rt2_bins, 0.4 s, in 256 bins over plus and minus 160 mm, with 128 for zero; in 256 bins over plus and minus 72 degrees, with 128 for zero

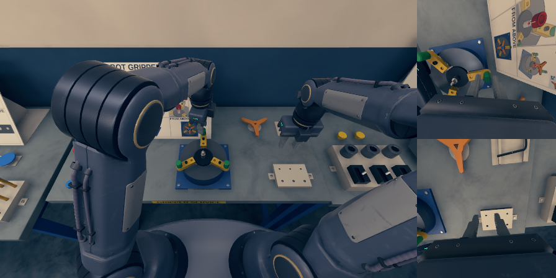R 395 -273 122, 0 0 -100, -1 -100 0, 35. L 467 21 128, 1 0 -100, 96 -27 1, 27. Base. Head 0 54. Camera 45 -2 645, 58 0 -81, 0 -100 0

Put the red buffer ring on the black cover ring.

0 128 128 128 128 128 128 173 124 199 127 128 129 124 148 128 128 128 128 128
